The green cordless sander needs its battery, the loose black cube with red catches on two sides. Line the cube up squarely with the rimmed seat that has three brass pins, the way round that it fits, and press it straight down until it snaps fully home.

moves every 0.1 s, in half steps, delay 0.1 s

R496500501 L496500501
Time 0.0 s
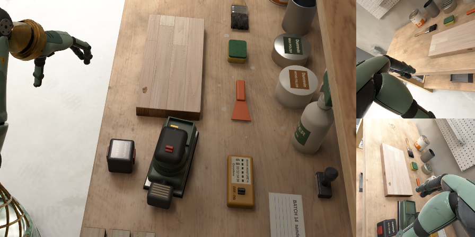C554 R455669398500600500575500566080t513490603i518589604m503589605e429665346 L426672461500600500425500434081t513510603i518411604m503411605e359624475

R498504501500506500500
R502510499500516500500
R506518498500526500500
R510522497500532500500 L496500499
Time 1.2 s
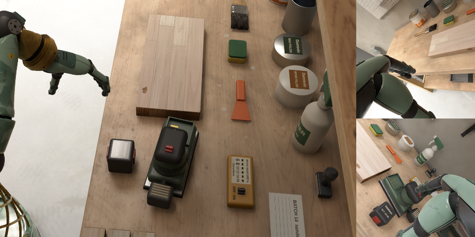C554 R462683396500600500600500508080t513490603i518589604m503589605e430666346 L426672461500600500425500434081t513510603i518411604m503411605e359624475

R510526497499536498500
R510524497500536500500
R512524497500536500500
R510524497500536500500
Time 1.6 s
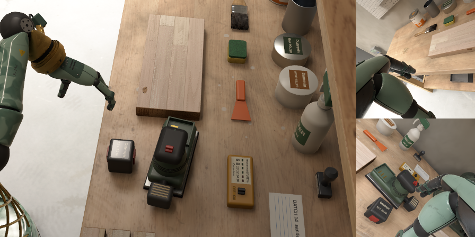C554 R465688396500600500598500480080t513490603i518589604m503589605e432664349 L426672461500600500425500434081t513510603i518411604m503411605e359624475

R510524497499536498500
R510524497499536498500
R510524497500534500500
R510524499500534500500
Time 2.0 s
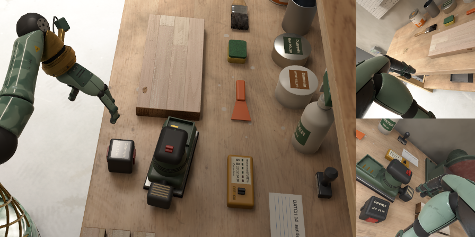C554 R468694395500600499589500454080t513490603i518589604m503589605e435662352 L426672461500600500425500434081t513510603i518411604m503411605e359624474

R510524499502536499500
R510526497502536499500
R510526497500536500500
R510524497499536498500
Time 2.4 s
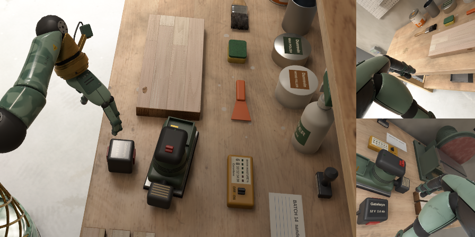C554 R472700395499600500572501431080t513490603i518589604m503589605e438660357 L426672461500600500425500434081t513510603i518411604m503411605e359624474

R510524497499534498500e512486528
R508524498500534500500e510480529
R508524498500536500500e511482532
R508526498500536500500e511486534
